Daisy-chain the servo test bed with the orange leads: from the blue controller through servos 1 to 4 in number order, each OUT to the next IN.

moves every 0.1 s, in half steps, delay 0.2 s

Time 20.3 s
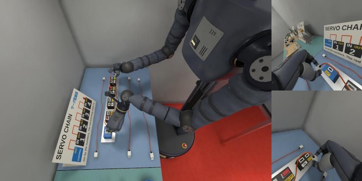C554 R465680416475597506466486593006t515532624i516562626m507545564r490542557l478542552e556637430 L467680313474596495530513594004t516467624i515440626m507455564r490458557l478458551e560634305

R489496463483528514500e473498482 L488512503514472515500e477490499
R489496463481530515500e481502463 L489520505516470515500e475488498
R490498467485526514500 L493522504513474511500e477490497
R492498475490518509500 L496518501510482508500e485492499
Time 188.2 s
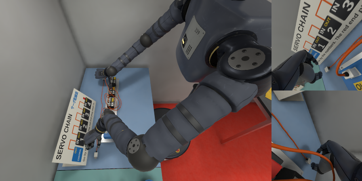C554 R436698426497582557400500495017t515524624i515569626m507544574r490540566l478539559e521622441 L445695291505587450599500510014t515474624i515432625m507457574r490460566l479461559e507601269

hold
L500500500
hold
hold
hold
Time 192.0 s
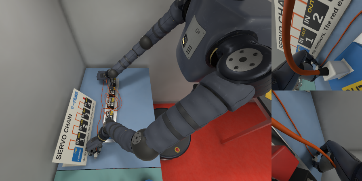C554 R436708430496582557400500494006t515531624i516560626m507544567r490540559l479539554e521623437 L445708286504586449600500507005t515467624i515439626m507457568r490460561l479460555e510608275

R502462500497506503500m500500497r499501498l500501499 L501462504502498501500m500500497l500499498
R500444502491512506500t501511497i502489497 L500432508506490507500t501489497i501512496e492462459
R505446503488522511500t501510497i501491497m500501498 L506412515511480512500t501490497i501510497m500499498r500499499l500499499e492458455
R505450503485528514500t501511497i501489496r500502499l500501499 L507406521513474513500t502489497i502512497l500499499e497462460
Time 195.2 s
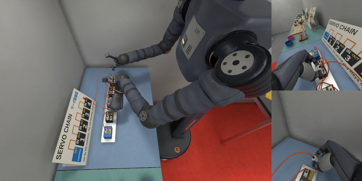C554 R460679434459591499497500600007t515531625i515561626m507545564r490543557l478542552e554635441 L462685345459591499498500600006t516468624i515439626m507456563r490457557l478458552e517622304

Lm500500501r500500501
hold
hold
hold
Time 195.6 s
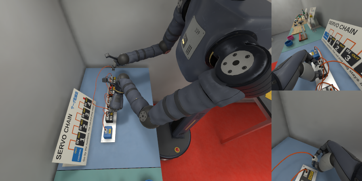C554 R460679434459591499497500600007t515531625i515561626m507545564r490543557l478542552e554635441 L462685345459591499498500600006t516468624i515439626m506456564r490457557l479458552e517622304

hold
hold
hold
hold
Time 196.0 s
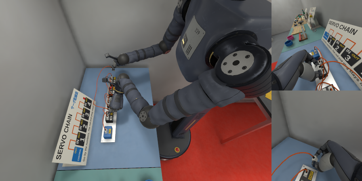C554 R460679434459591499497500600007t515531625i515561626m507545564r490543557l478542552e554635441 L462685345459591499498500600006t516468624i515439626m506456564r490457557l479458552e517622304

L498508500
L496516501
L496522501
L494522499
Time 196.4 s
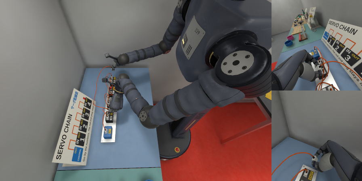C554 R460679434459591499497500600007t515531625i515561626m507545564r490543557l478542552e554635441 L462685345459591499498500600006t516468624i515439626m506456564r490457557l479458552e518622305

L487516499
L479508499500498500500
L475502500
L476500502
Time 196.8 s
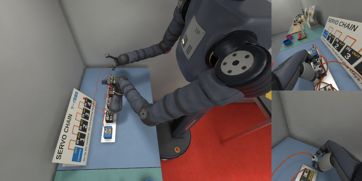C554 R460679434459591499497500600007t515531625i515561626m507545564r490543557l478542552e554635441 L459690345459591499498501600006t516468624i515439626m506456564r490457557l479458552e517622308

L481500498
L487498499
L494498501
L498500500
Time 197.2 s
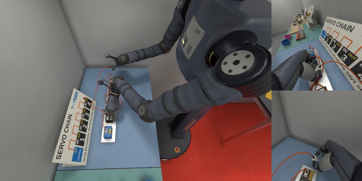C554 R460679434459591499497500600007t515531625i515561626m507545564r490543557l478542552e554635441 L455690345459591498497501600006t516468624i515439626m506456564r490457557l479458552e516621310

hold
hold
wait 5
L500504500
L500506500t500488497i502513496
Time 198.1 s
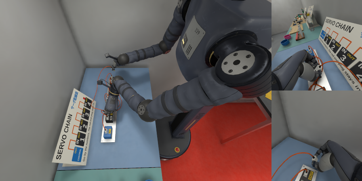C554 R460679434459591499497500600007t515531625i515561626m507545564r490543557l478542552e554635441 L454690345459591498497500600006t516468624i515439626m506456564r490457557l479458552e516621311

L500508502t501486496i503516495r500500499
L502508501t501485496m500499499
L506504501l500500499
L512502499t501484495i502518494
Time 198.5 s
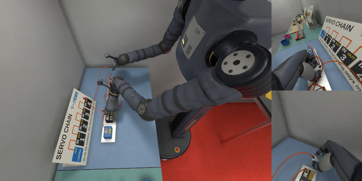C554 R460679434459591499497500600007t515531625i515561626m507545564r490543557l478542552e554635441 L454692345459591498497501600005t515468624i516439626m506456564r490457557l479458552e516621312

L516502498t501480493i503521492
L520502499t501477491i503524490
L521504501t501474490i504527489
L519504502t501472488i502530486r500499499
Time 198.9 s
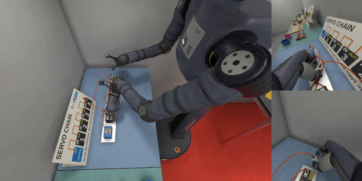C554 R460679434459591499497500600007t515531625i515561626m507545564r490543557l478542552e554635441 L457691345459591498497501600005t517467624i519439626m506455563r490457556l478458551e517622310

L512504497500500498500t502469486i497531484
L508504498
hold
hold
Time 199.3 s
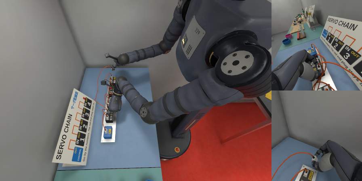C554 R460679434459591499497500600007t515531625i515561626m507545564r490543557l478542552e554635441 L459691345459591498497500600004t514466624i517440626m506455563r490457556l478458551e518623309

hold
hold
hold
hold
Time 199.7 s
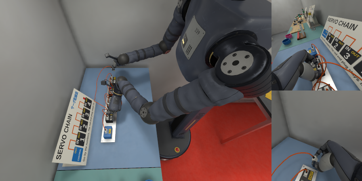C554 R460679434459591499497500600007t515531625i515561626m507545564r490543557l478542552e554635441 L459691345459591498497501600004t514466624i517440626m506455563r490457556l478458551e518623309

Lt503470487
hold
hold
hold
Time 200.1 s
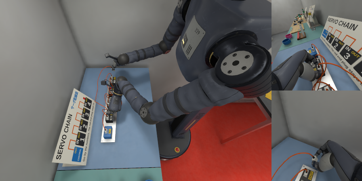C554 R460679434459591499497500600007t515531625i515561626m507545564r490543557l478542552e554635441 L459691345459591498497501600005t514467624i517440626m506455563r490457556l478458551e518623309

hold
L502504501500494498500e494494508
L502504501500488498500
L500504502501488498500
L500504502501488498500t502470487i504532484m500500499
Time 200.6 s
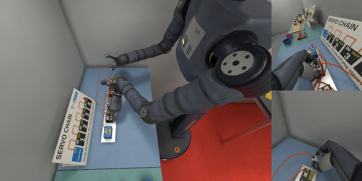C554 R460679434459591499497500600007t515531625i515561626m507545564r490543557l478542552e554635441 L459691345459591497495501600004t514467624i517440626m506455563r490457556l478458551e518622310

Le494492512
hold
hold
hold
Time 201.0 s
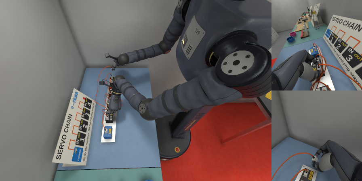C554 R460679434459591499497500600007t515531625i515561626m507545564r490543557l478542552e554634441 L459691346459591494488501599004t512467624i517440626m506455562r490457556l478458551e516621313

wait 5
L502506500
L502508500
L502510500
hold
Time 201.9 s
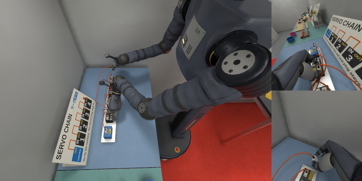C554 R460679434459591499497500600007t515531625i515561626m507545564r490543557l478542552e554634441 L459691346459591495488500599004t512467624i517440626m506455562r490457556l478458551e516621313

L502510500500498498500
hold
hold
hold
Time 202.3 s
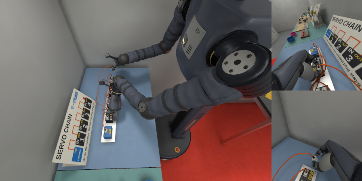C554 R460679434459591499497500600007t515531625i515561626m507545564r490543557l478542552e554634441 L459691346459591494487501599004t512467624i517440626m506455562r490457556l478458551e516621313

Rt500507498l501499500
hold
hold
hold
hold
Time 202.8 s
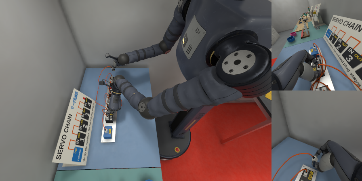C554 R460679434459591499497500600007t515531624i515561626m507545564r490543557l478541552e554634441 L459691346459591494487501599004t512467624i517440626m506455562r490457556l478458551e516621313

Lt502470487
hold
L501512498501498498500
L503516497501494498500
L504520499
L501524498500498498500
L501526498t507470487
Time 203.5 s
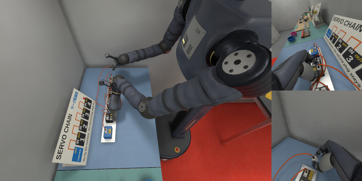C554 R460679434459591499497500600007t515531624i515561626m507545564r490543557l478541552e554634441 L459692346459591493485500599004t511466624i517440626m506455562r490457556l478458551e516621314

L501526498
L502516500
L502510500
L501506498
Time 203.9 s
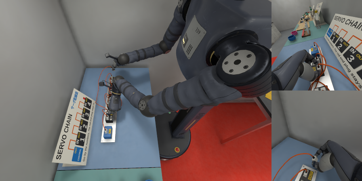C554 R460678434459591499497500600007t515531624i515561626m507545564r490543557l478541552e554634441 L459693345459591493483501599004t513466624i517440626m506455562r490457556l478458551e517621316

hold
L502506500
hold
hold
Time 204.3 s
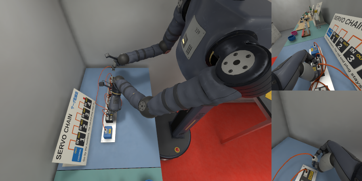C554 R460679434459591499497500600007t515531624i515561626m507545564r490543557l478541552e554634441 L459693345460591493484500599004t513467624i517440626m506455562r490457556l478458551e517621315

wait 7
L502508500
L502512500
L502518500
L502522500
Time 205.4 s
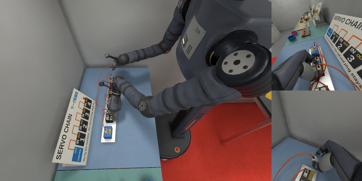C554 R460679434459591499497500600007t515531624i515561626m507545564r490543557l478541552e554634441 L459693345459591493484500599004t513467624i517440626m506455562r490457556l478458551e517621315

L502524500
hold
L501520498
L501516498
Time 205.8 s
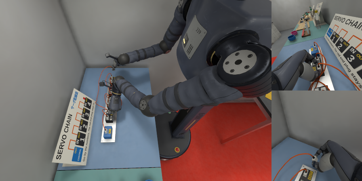C554 R460678434459591499497500600007t515531624i515561626m507545564r490543557l478541552e554634441 L459694345459591492484501599004t513466624i518440626m506455562r490457556l478458551e517621316

L501512498
Rt501508498 L501506498
L501502498
L502500500
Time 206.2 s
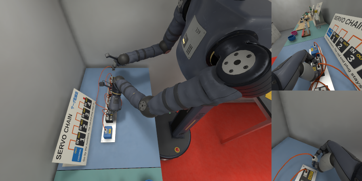C554 R460679434459591499497500600007t515531624i515561626m507545564r490543557l478541552e554635441 L459693345459591493484500599004t513467624i517440626m506455562r490457556l478458551e517621315

L502500500
hold
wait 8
Le512510506
Lt504476491i502524489e518514508
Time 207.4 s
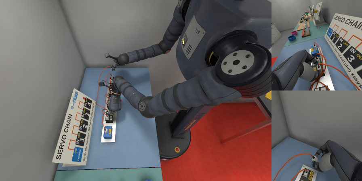C554 R460679434459591499497500600007t515531624i515561626m507545564r490543557l478541552e554634441 L459693345460591493484500599004t513467624i517440626m506455562r490457556l478458551e517621315

Lt502492498i501509498
Lt500501500i499499500
Lt498502500i495498500
Lt499503499i498497499
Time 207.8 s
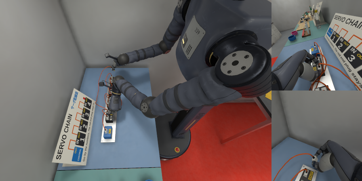C554 R460679434459591499497500600007t515531624i515561626m507545564r490543557l478541552e554635441 L459693345460591493484500599005t514467624i521439627m506455562r490457556l478458551e519623316

Lt500503499i499497499
Rt502508498 Lt500502500
Li499497500
Li499497500
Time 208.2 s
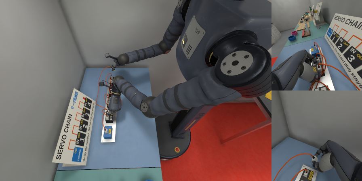C554 R460679434459591499497500600007t515531624i515561626m507545564r490543557l478541552e554635441 L459693345460591493484501599009t513470624i518438626m506455562r490457556l478458551e519623316

L500500498i499497501
hold
L500498498i500497501
L500496498i500497501
L500492500
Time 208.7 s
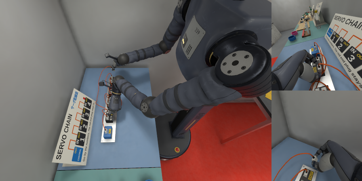C554 R460679434459591499497500600007t515531624i515561626m507545564r490543557l478541552e554635441 L459693345460591493484501599011t513472624i516436626m506455562r490457556l478458551e519623316

L502488500
L508484498i501498500
L515478501
L516466500i500501499m500501502r500501502l500501501
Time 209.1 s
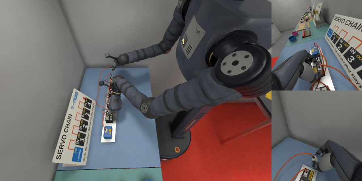C554 R460679434459591499497500600007t515531624i515561626m507545564r490543557l478541552e554635441 L460691345460591493484501599012t513472624i517434627m506455562r490457556l478458551e520623314

L520456497t501499500i498502499m500502507r500502503l500502504
L524456480t502499500i498503499m500502508r500502507l500501503
R501500496 L529462465m500501507r500501504l501501505e535526457
R501500477 L531476448m500500505e575546468
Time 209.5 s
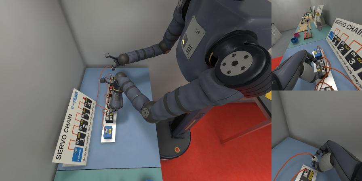C554 R460679434459591499497500600007t515531624i515561626m507545564r490543557l478541552e554635441 L463684345460591493484500599012t513472624i517434626m506456565r490458557l478459552e520624310

R502498456 L533490437m500499503r500500502l500500503e583544466
R502498438 L535496428m500500502l500500502e572530457
R502502413498500500500 L536498424m500499502e565520446
R503502397 L539500419r500500502l500500501e559512437
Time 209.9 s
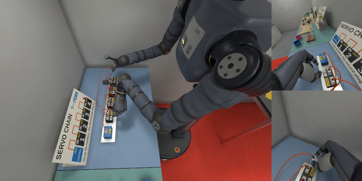C554 R460679428459591499497500600007t515531624i515561626m507545564r490543557l478541552e553636436 L471678333460592493484500599010t515471624i515436625m506457573r490459562l478460557e537633298

R504500392 L541498419l500500501e566510441
R502506395 L539498419r500500502e580512457
R505516396 L539498421r500501501e587510469
R503522415 L536496432r500501501e579506479
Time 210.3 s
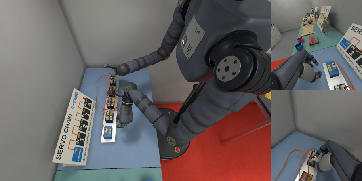C554 R460679405459591499497500600007t516531624i515561626m507545564r490543557l478541552e549637421 L479677315460592494484500599010t515471624i515436625m507456574r490459565l478460559e552636286

R502526446 L526498451l501501501e560502492
R502522473498500499500 L512500473e535502500
R500510490 L504500491
hold
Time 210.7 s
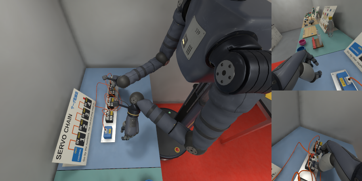C554 R461684389459591499497500600007t516531624i515561626m507545564r490543557l478541552e546637411 L486677301460592493484500599010t515471624i515436625m506456574r490460566l479461559e566636283

R499500502500500500500
hold
hold
hold
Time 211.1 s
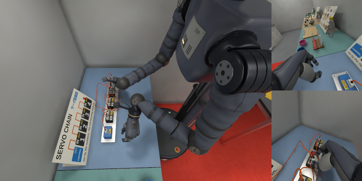C554 R461685389460591498497501600007t516531624i515561626m507545564r490543557l478541552e546637411 L486677301460591493484501599010t515471624i515436625m506456574r490460566l479461560e566637283

Rt499508498
hold
hold
hold
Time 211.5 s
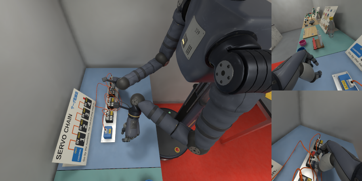C554 R461685389460591498497501600007t515531624i515561626m507545564r490543557l478541552e546637411 L486677301460591493484501599010t515471624i515436625m506456574r490460566l479461560e566637283

hold
R500508500
R500516502502500501500
R499520502t501508498
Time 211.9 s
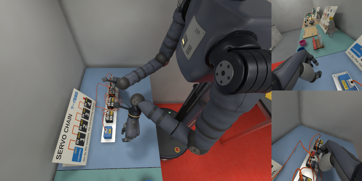C554 R461686389460591498497501600007t514531624i515561626m507545564r490543557l478541552e546637411 L486677301460591493484501599010t515471624i515436625m506456574r490460566l479461560e566637283

R497520503
R490516502e484496504
R484510502502500500500e475494506
R478504503e472492504
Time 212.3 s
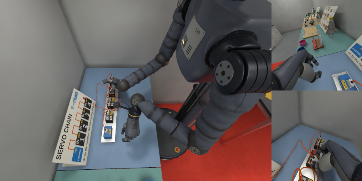C554 R460689389459591499497500600007t514531624i515561626m507545564r490543557l478541552e546637411 L486677301460591493484501599010t515471624i515436625m506456574r490460566l479461560e566637283

R476502502e472492504
R478500501
R481500498
R489498496
